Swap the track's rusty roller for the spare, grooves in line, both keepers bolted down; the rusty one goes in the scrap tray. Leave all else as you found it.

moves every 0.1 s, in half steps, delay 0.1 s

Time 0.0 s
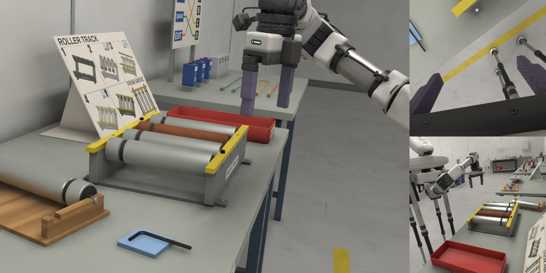C514 R532537451500600500560500580110e564508530

hold
B502500505
B507501517
B514503533
B520505547
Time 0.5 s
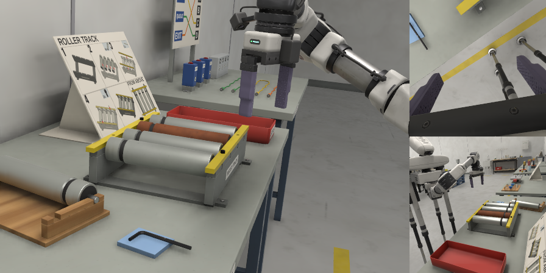C514 R530537448500600500558500582110e561508529

B525506559
B527507566
B528508568
B527507565
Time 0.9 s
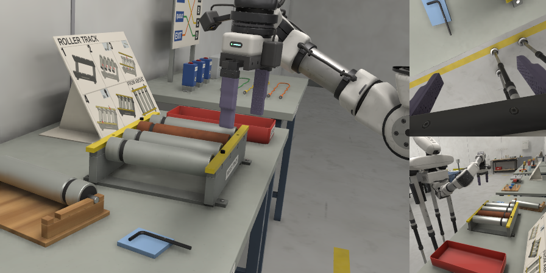C514 R519537427500600500542500591110e537508513

B524506558
B519505547
B513503532
B507501516
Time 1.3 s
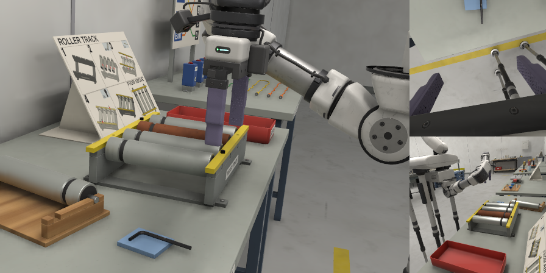C514 R512537406500600500527500596110e515508493

hold
hold
hold
hold
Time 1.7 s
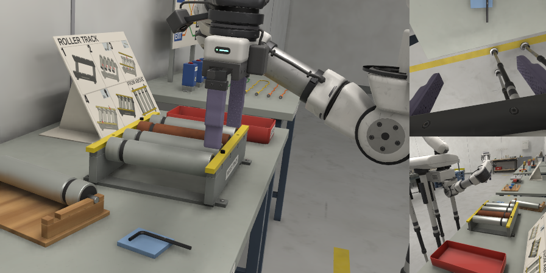C514 R512537405500600500526500597110e512508490

R500506521500538500460
R501510543500576500460
R503512555500594500460
R502512557500598500460
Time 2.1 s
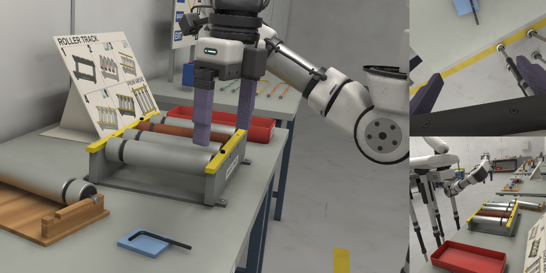C514 R512538410500600500558500581102e516506495

R502514557500602500460
R502514557500604500460e547494556
R502512557500602500460e547498553
R501514558500602500460e543508552
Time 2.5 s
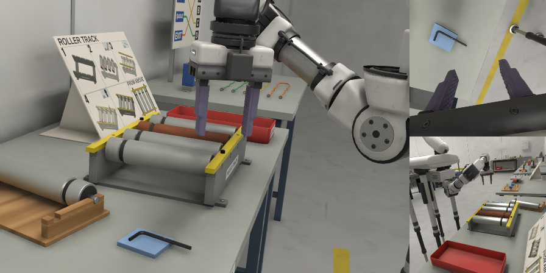C514 R513541422500600500598500519054e527501508

R503512558500602500468e550502550
R502514557500602500500e545510546
R502512557500602500500e552504544
R502514557500602500500e552506541
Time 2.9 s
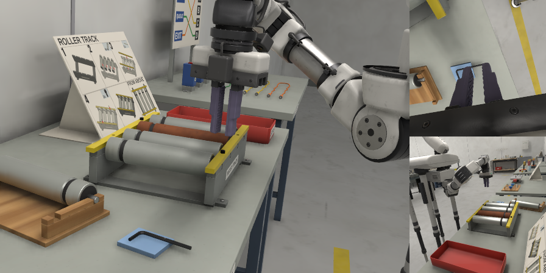C514 R513544435500600500585500447015e537502518

R503512558500604500500e556504539
R503514558500604500500e561498533
R502514557500602500500e557504532
R502514557501602498500e560498528
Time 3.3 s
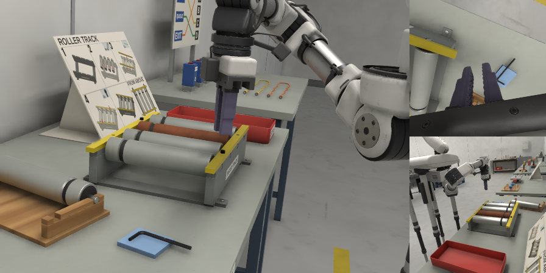C514 R514547447500600500524500403015e550503527

R502514557500602500500e555508528
R502512557500602500500e559504524
R502512557500602500500e553514524
R503514558501602498500e557506519
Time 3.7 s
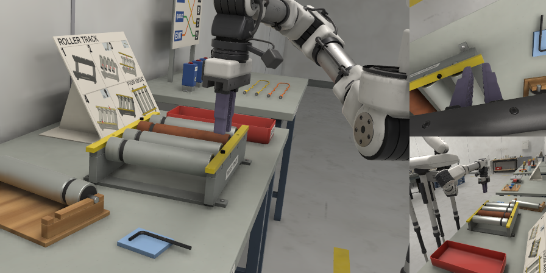C514 R514550459500600500451500413015e562504533

R503514558500602500500e555508518
R503514558500602500500e556504514
R502516557500602500500e560494506
R500518555500600500500e552506510
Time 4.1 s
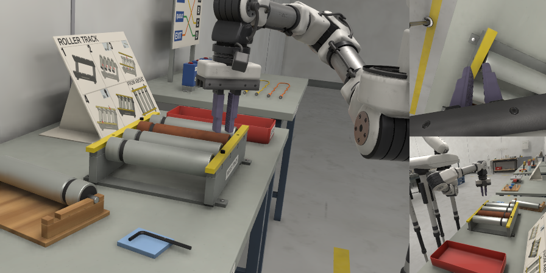C514 R515553471500600499404500470015e574506537

R501528548500586500500e536516510
R502536538501566498500e529508506
R502536523501540498500
R501530508500518500500
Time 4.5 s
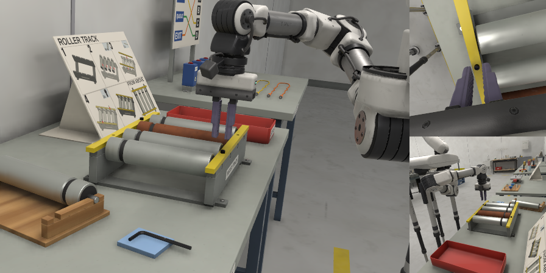C514 R515559480500600500404500527015e584507538

R499518502
R500508500
hold
hold
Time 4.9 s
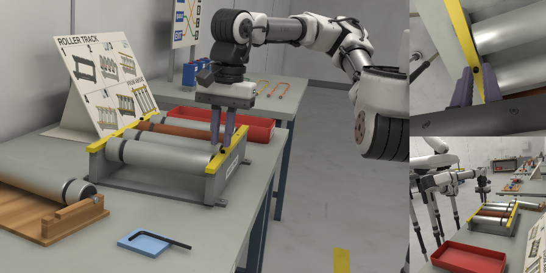C514 R515563481500600500405500531015e585508539

hold
R504500501502502501500
R507500504502504501500
R509502505500504500500
R508502506500504500500
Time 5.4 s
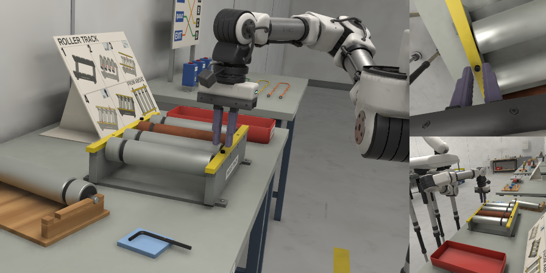C514 R516563481500600500406500533015e586508539

R508504506500504500500
R509504505500504500500
R504508501
R498510499
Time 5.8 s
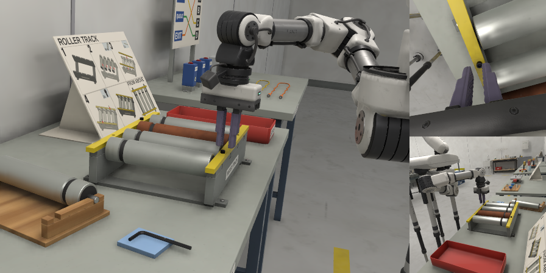C514 R518563482500600500407500536015e589508539

R497510497
R497510497
R497510497
R497510497
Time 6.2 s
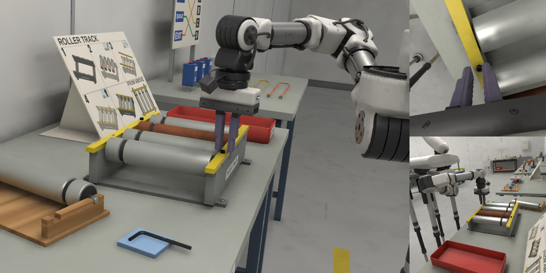C514 R518565482500600500407500536015e588508539

R502500501
R503492503
R502494501
hold
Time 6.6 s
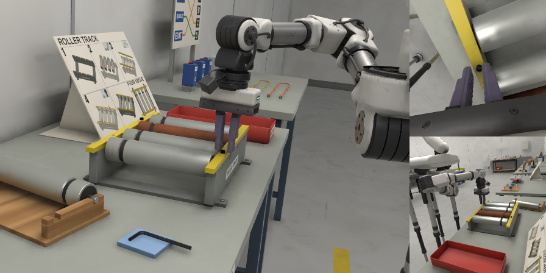C514 R518565482500600500407500536015e588508539

hold
hold
R500500500500500500485
hold
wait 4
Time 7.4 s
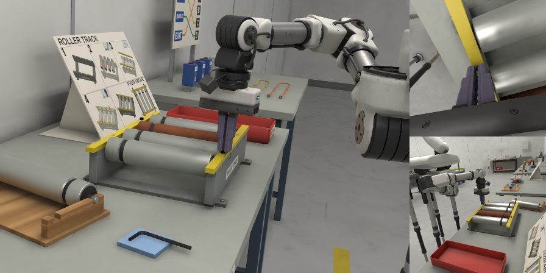C514 R518565482500600500407500536000e588508539

hold
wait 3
R500500500500480500500
R500500500500436500500
R500500500501402498500
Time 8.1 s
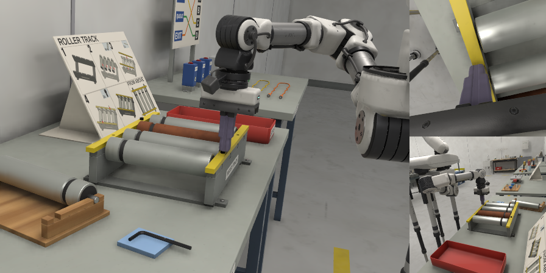C514 R518565482500600500403500525000e588509539

R500500500501388498500e475560518
R500498500500386500500
R500500500500386500500e488528505
R500500500500388500500e493514502
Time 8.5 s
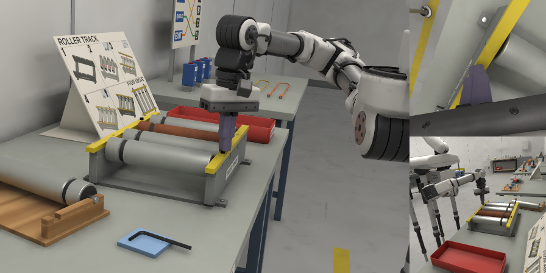C514 R518565482500600500416500446000e583521543

R500500500501388498500e499500502
R499500502500386500500e501496498
R500500500500386500500e503496500
R500500500500386500500e506494500
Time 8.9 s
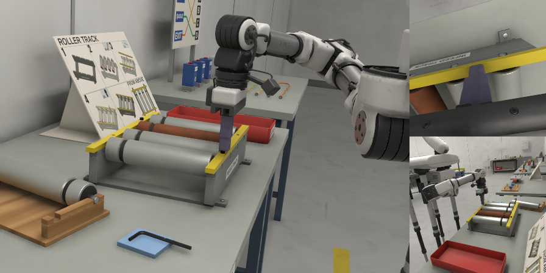C514 R518565482500600500483500401000e583521543

R500500500500386500500e500502500
R500500500500388500500e500502500
R500500500500388500500e494510500
R500500500501386498500e500496500
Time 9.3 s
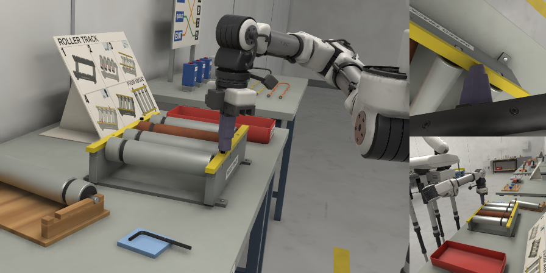C514 R518565482500600500562500421000e583522543

R500500500500386500500e501496498
R500498500500386500500e503496500
R500500500500386500500e504492498
R500500500501388498500e497502500
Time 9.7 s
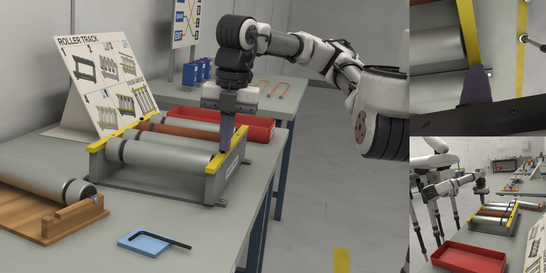C514 R518565482500600500600500494000e583521543

R500500500501388498500e499502502
R500500500500386500500e497506500
R500500500500386500500e503498500
R500500500500386500500e498502499
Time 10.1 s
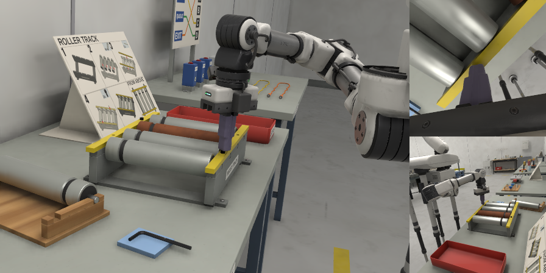C514 R518565482499600500571500570000e583522543

R500500500501388498500e500498500
R500500500501388498500e496506502
R500498500501386498500e497500500
R500498500500406500500
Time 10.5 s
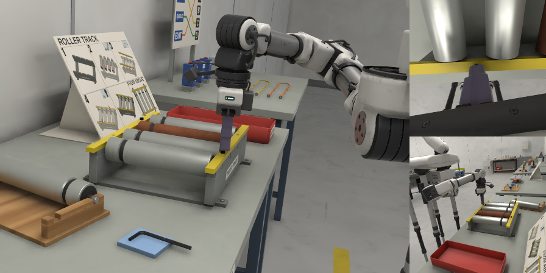C514 R518565482500600501496499600000e583522543

R500500500500452500500
R500502500500486500500
hold
hold
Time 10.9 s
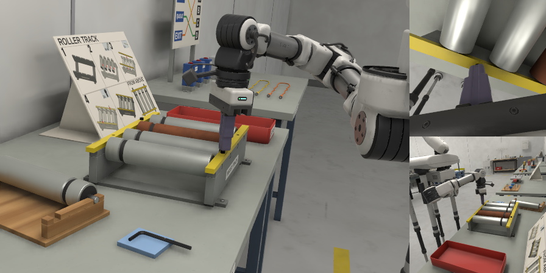C514 R518565482499600500464499593000e582524543

R500500500500502500516
R498500499
R496500499
hold
hold
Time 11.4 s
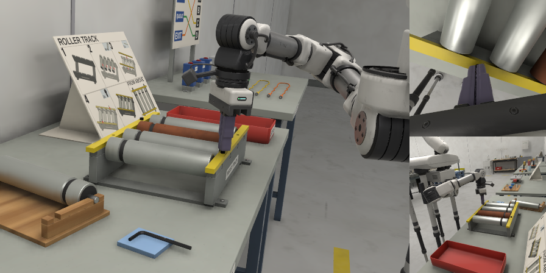C514 R517565482499600500465499594008e581524543

R500504500
R500506500
R500506500
R500506500
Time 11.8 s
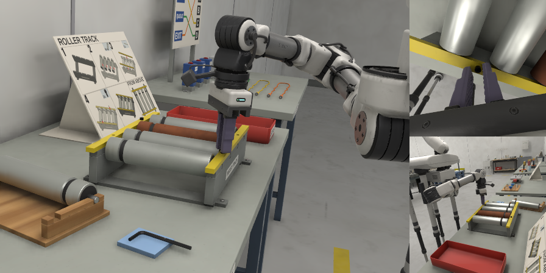C514 R517566482499600500465499594016e581524543

R500506500
R500506500
R500506500
R500506500
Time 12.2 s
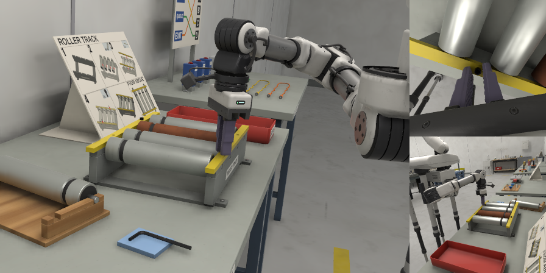C514 R517567482499600500465499594016e581525543

R500500500
hold
hold
hold
hold
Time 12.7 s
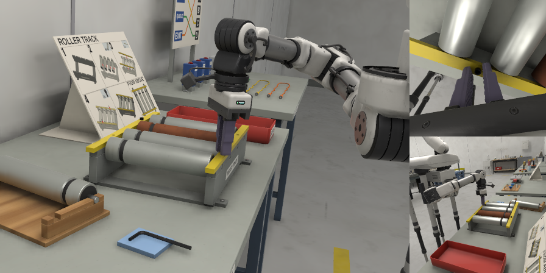C514 R517567482499600500465499594016e581525543

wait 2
R500498497500506500500
R500498497500544500500
R500500500500586500500
R499500502500608500500
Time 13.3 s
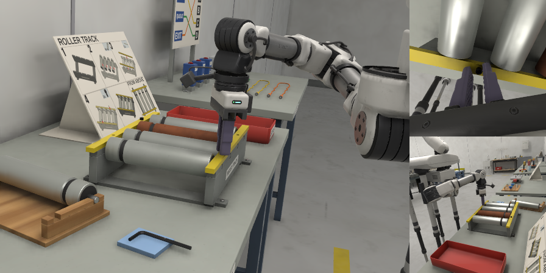C514 R517567482500600501486499599016e581523543

R500500500500612500500e520442486
R500500500499612502500
R500500500499612502500e512474492
R500500500499612502500e508484494
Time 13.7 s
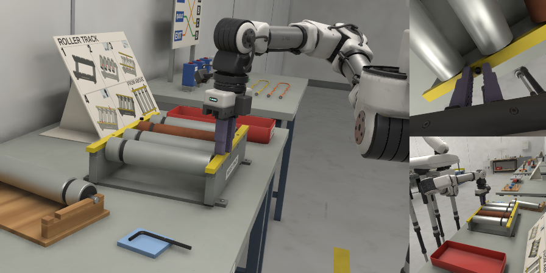C514 R517567482500600501563500577016e585512540

R500500500499612502500e504496498
R500500500500612500500e501496498
R500500500500612500500e499500502
R500500500500612500500e499504502
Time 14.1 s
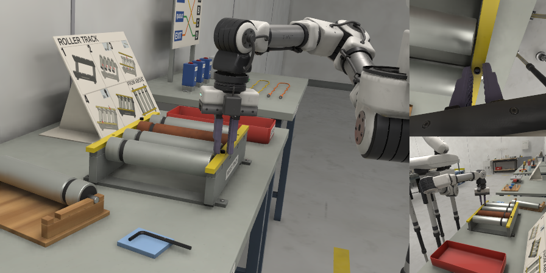C514 R517567482500600500600500506016e586510539

R500500500499610502500e501500498
R500500500499610502500e500504500
R500500500502612501500e500498500
R500500500500612500500e500500500
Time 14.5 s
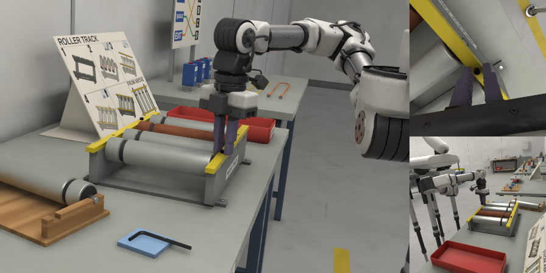C514 R517567482500600500572500431016e587510540

R500500500500612500500e499504502
R500500500500612500500e500498500
R500500500500612500500e499504502
R500500500500612500500e500500500
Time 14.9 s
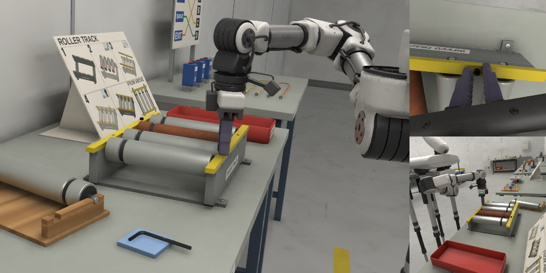C514 R517567482500600500498500400016e586510539

R500500500502612501500e497502500
R500500500502612501500e499504502
R500500500499610502500e501498498
R500500500499610502500e500502500
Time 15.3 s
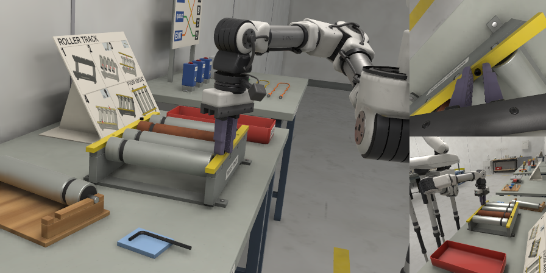C514 R517567482500600501425500434016e586511540

R500500500500612500500e503490497
R500500500500612500500e497498497
R500498500500604500500e503490497
R500500500500566500500
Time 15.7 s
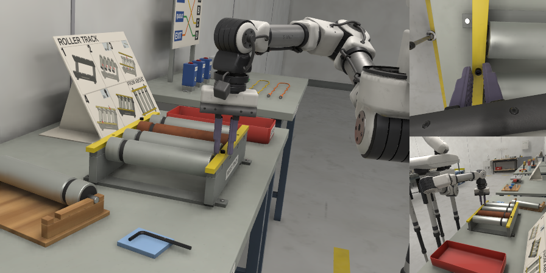C514 R517567482500600501400500509016e586510539

R500500500500526500500
hold
hold
R500500500500498500484
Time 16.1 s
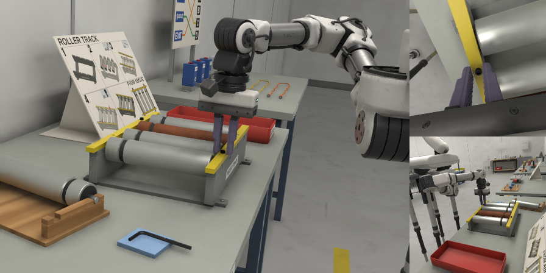C514 R517567482500600500404500529016e587508539

hold
hold
hold
hold
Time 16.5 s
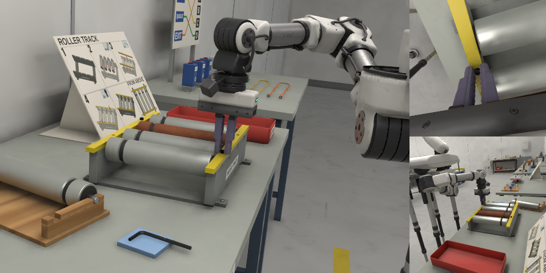C514 R517567482500600500404500528009e587508539

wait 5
R500500500500492500500
R501500498500454500500
R501500498500412500500
R501500498501390498500e479558519
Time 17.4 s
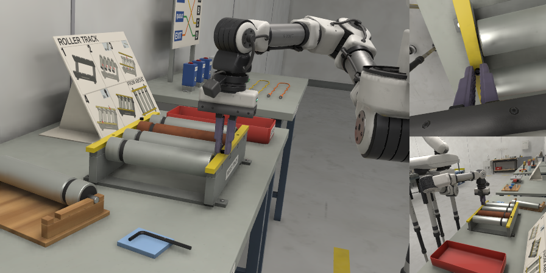C514 R517567482500600501401500515009e586510539

R501500498500386497500
R500500500498386499500
R500500500498386499500e492526506
R498500499500386500500e492518504
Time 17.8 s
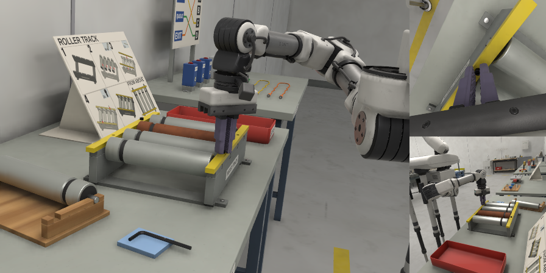C514 R517567482500600500421500438009e582521543

R498500499500386500500e500498500
R498500499500386500500e500500500
R498500499500388500500e503496500
R500500497500388500500e497504500
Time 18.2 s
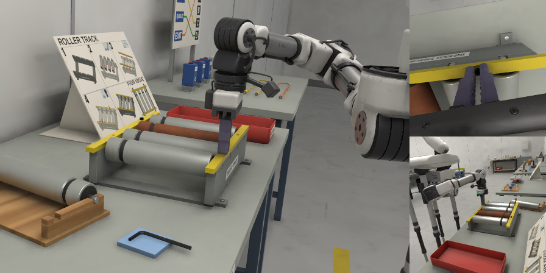C514 R517567482500600501494501400009e582523543

R500500497500386500500e500500500
R500500497498386499500e501494498
R500500497498386499500e500500500
R500500497498386499500e497504500
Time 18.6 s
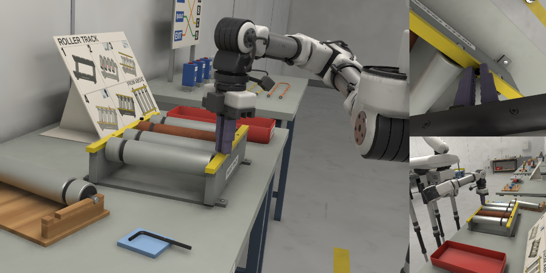C514 R517567482500600501570501428009e582522543

R500500497498386499500e497504500
R501500496498386499500e501494498
R501500496498386499500e497504500
R501500496498386499500e498498499
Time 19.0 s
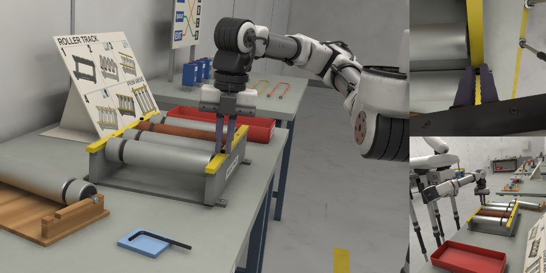C514 R517567482500600501600500504009e582522543

R501500496500386497500e497498500
R501500496500388497500e497498500
R501500496498386499500e497506500
R503500497498386499500e500502500
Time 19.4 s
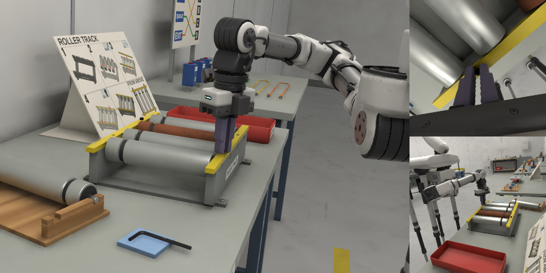C514 R517567482500600501564500577009e582523543

R503500497500386500500e497506500
R503500497501386498500e497500500
R503500497500394497500e493512502
R503500497500434497500
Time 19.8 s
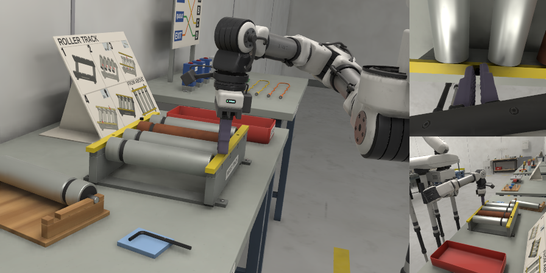C514 R517566482499600501486499599009e581523543

R503500497498476499500
hold
hold
R500500500500500500500
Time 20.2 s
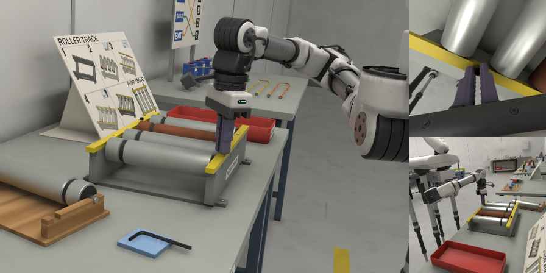C514 R517566482500600501457499590009e580526543

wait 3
R500500500500500500514
R500500500500500500505
hold
hold
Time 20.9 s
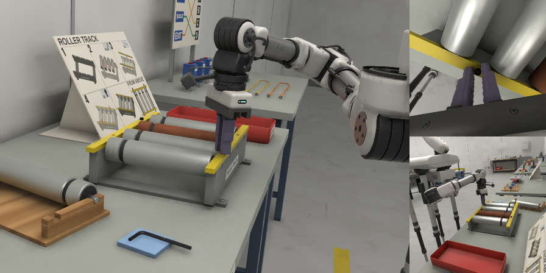C514 R517566482500600501457499590020e580526543

hold
hold
R500500500500504500500
R501500498500538500500
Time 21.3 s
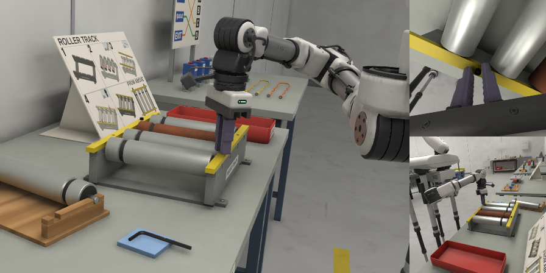C514 R517566482500600501457499590014e580526543

R501500498500582500500
R503500500500606500500
R500500500499612502500e524444487
R500500500499614502500
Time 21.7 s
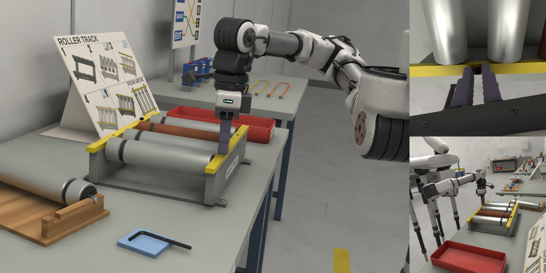C514 R517567482500600501515499599014e583519542

R500500500499614502500e516456485
R500500500499614502500e509478492
R500500500500614500500e503500503
R500500500500612500500e500498500
